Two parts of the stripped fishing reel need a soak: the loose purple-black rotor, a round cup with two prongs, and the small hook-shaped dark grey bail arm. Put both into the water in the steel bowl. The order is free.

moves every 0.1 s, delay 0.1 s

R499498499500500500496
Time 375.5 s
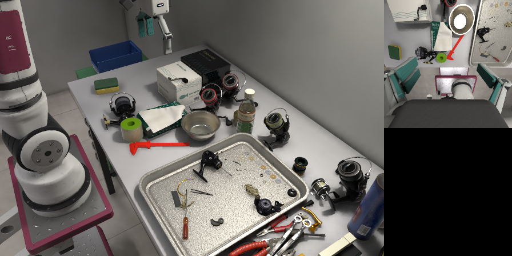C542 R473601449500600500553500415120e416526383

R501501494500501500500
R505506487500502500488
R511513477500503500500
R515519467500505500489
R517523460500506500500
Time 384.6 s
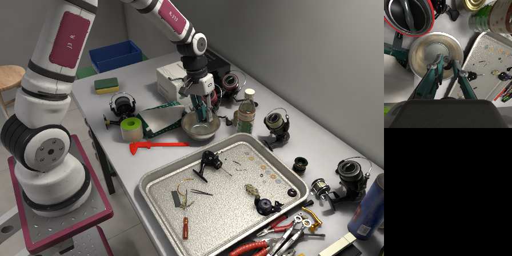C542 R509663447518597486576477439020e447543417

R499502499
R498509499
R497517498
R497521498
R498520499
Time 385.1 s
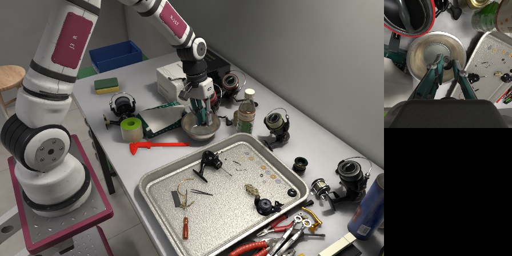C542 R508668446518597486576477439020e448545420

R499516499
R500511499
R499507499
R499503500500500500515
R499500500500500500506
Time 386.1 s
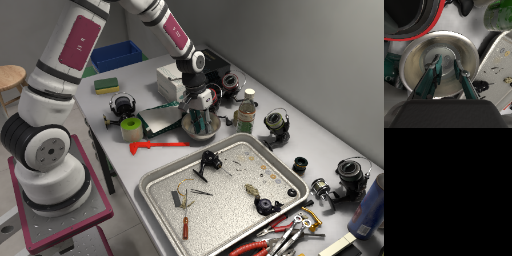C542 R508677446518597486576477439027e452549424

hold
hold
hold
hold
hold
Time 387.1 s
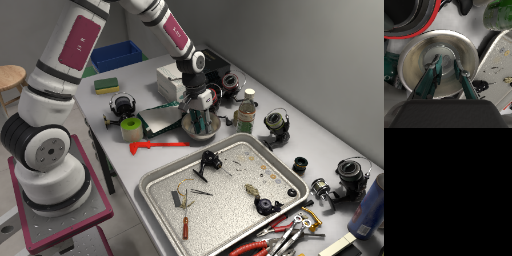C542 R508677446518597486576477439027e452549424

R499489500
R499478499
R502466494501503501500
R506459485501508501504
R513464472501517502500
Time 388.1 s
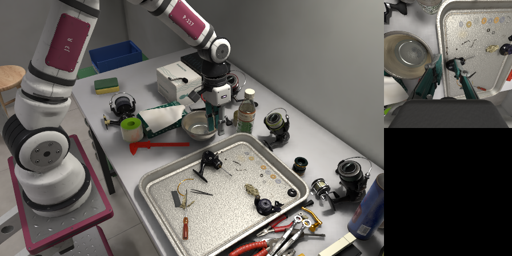C542 R519658424507599485542484411031e452541408

R525498452504528501500
R526499451504528500505
R525498451503528500500
R526498451503529499500
R525500452504528498500
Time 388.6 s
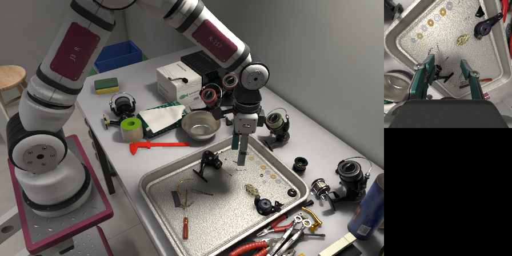C542 R534658397499600492489492401056e464545399

R525502452504528498500
R522510458503526498500
R518517465502523498500
R511519479502515498500
R505517490501508498500
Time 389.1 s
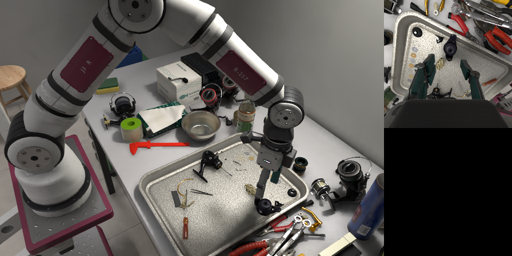C542 R547663374499600499441498419056e476553390

R501509497500503499500
R499502500
hold
hold
R499498500
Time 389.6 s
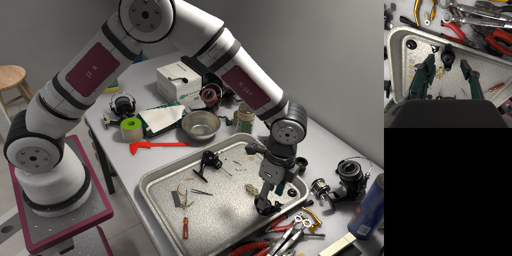C542 R549668371500600500435500424056e479556389

R499498500
hold
R499498501
hold
hold
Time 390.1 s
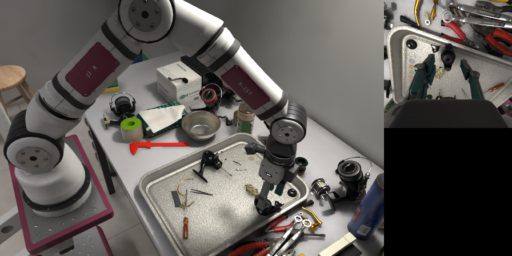C542 R549668371500600500436500424056e479556389

hold
R498504500500501500500
R498511500500502500500
R498513501500502500500
R499511500
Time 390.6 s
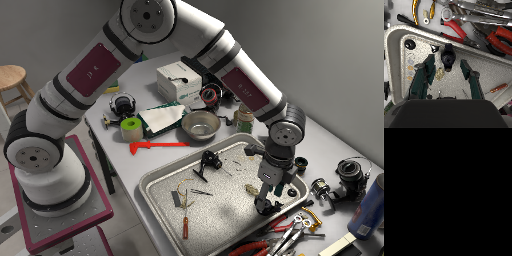C542 R548671371500600500434500425056e480557389

R499509500
R499506500
hold
hold
R499498500500501500464
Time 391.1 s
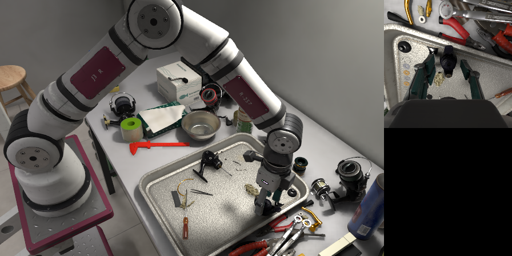C542 R548676371500600500434500425056e482559390

hold
hold
hold
hold
hold
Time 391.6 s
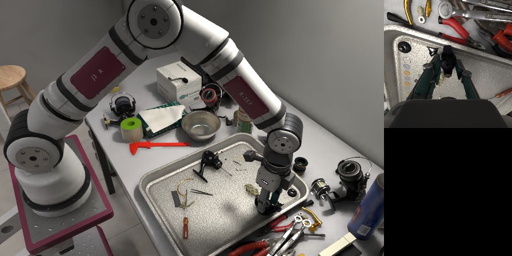C542 R548676371500600500433500426032e482559390

R499487500
R499475500
R496463505e482483506
R493457510e479481508
R491466514500500500500
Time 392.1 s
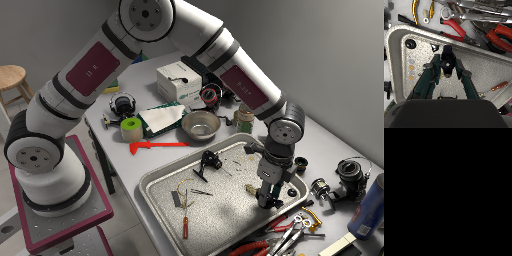C542 R548666372500600500433500426032e478555391

R491480515
R494492509
R498496503
hold
hold
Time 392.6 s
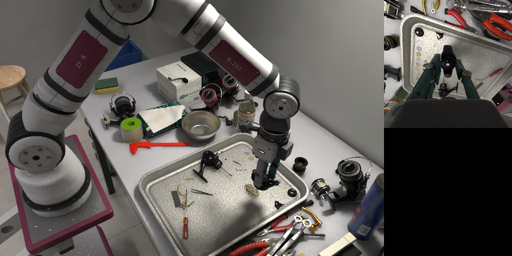C542 R544657378500600500433500426032e471549393

R494497509
R488497520500501499500
R481497532499503499500
R476496541500504500500
R472496547500504501500
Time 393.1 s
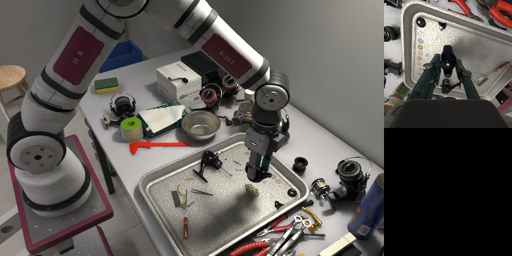C542 R540657386501600500432500427032e467547397

R470496549500504500500
R471496550500504500500
R471496550501503500500
R470496551501503500500
R470496550500504501500
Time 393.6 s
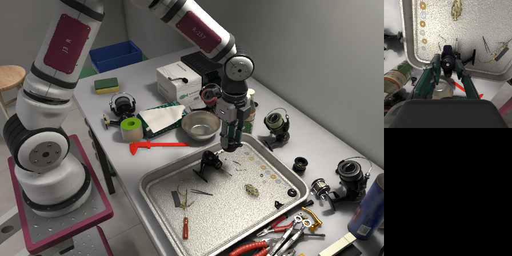C542 R524655414501600500426500432032e453541407

R470497551500504501500
R471497550500504500500
R472500548501504500500
R475504542501504500500
R482509530
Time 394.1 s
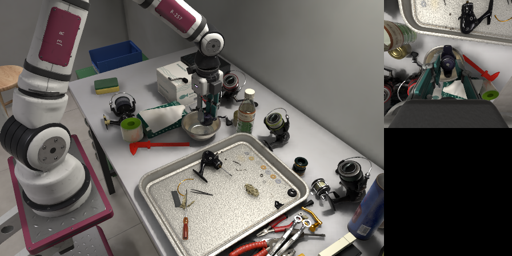C542 R508655441500600499421500438032e443540416

R490512515
R496508505
R499501501
hold
hold
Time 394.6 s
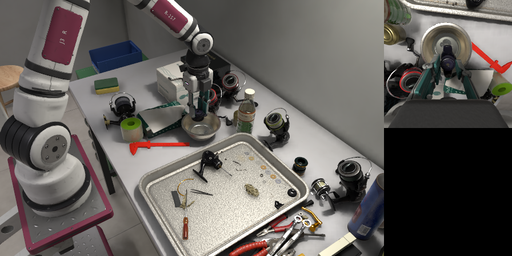C542 R503660451500600500420500440032e441542421

hold
hold
R500498498
R500498497
R500498498
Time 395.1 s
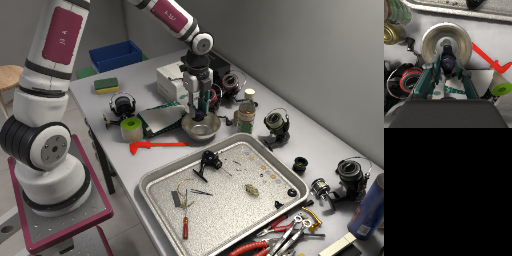C542 R503660450500600500420500440032e441542421

hold
hold
hold
R499507500
R499516500
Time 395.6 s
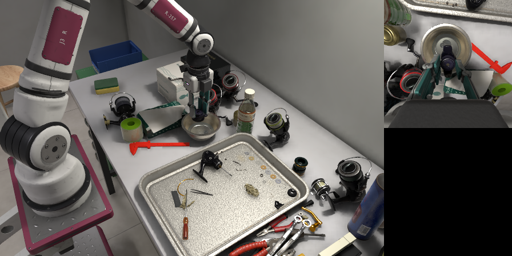C542 R503660450500600500420500440032e441542421

R500523500
R499523500
R499518499
R499511499
R500507499
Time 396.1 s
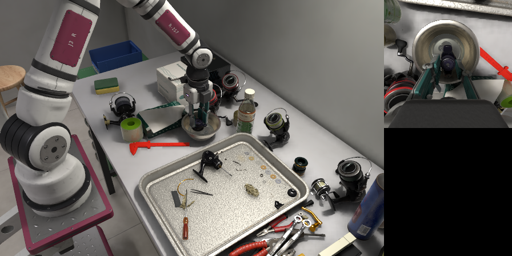C542 R503671451500600500420500440032e446547426

R500506499500500500515
R499503500500500500506
R499500500
hold
hold
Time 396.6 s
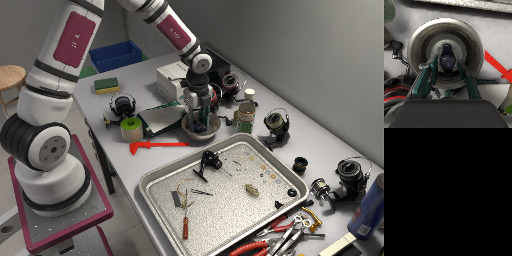C542 R503675451500600500420500440038e448549427

hold
hold
hold
R499498500
hold
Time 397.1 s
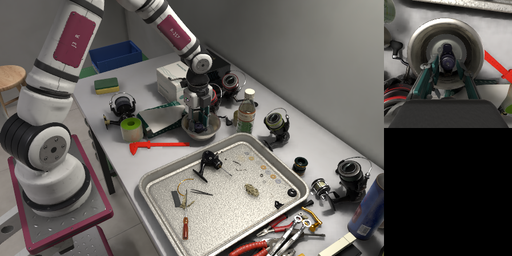C542 R503675451500600500420500440038e448549427

hold
hold
R499490499
R499479499
R499467499
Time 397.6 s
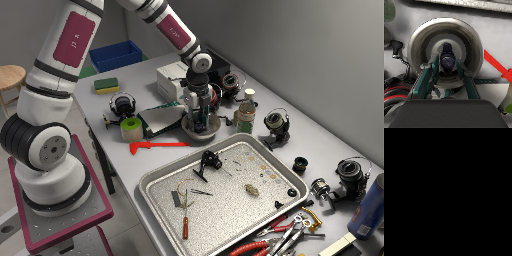C542 R503673451500600500420500440038e447548427

R500458497500501500506
R498450490
R495450481500500500539
R491456468
R489465458500500500540
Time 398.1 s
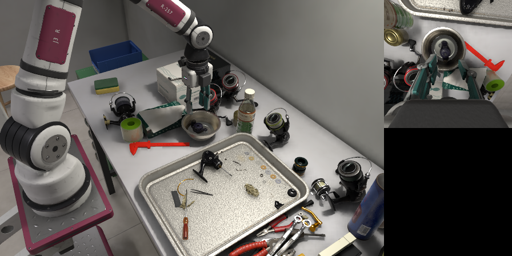C542 R502651446501600500420501440055e437538415

R489474455499500501530
R489481456499500501527
R490487465
R493491476
R497496488
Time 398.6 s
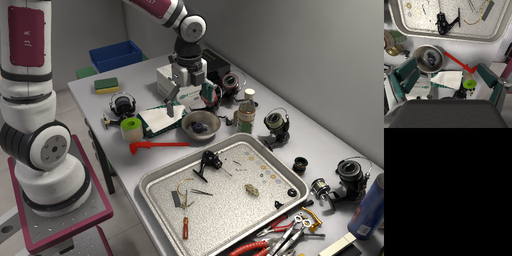C542 R496638424500600501420501440120e427529396

hold
R499499499
hold
hold
hold
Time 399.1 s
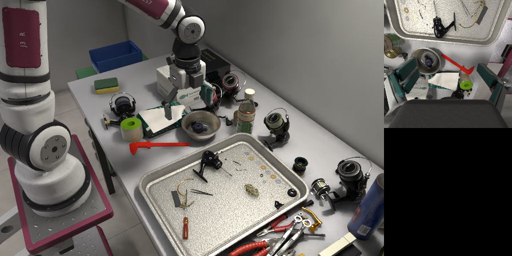C542 R495637421500600500420500440120e427529394

hold
hold
hold
hold
hold
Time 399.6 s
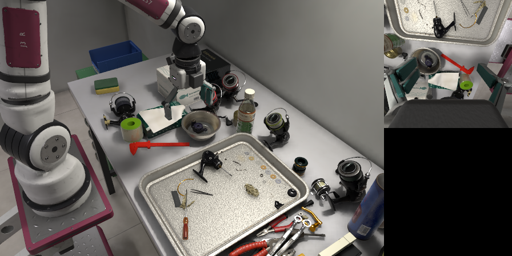C542 R495637421500600500420500440120e427529394

hold
hold
hold
hold
hold
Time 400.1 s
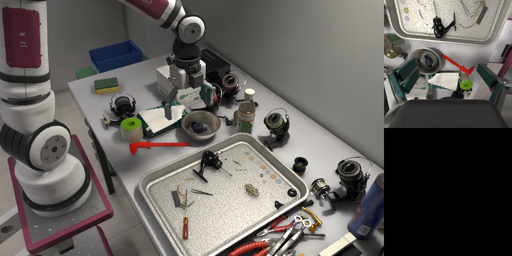C542 R495637422500600500420500440120e427529394

hold
hold
hold
hold
hold
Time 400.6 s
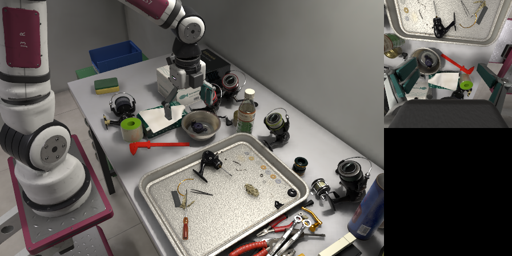C542 R495637422500600500420500440120e427529394

done
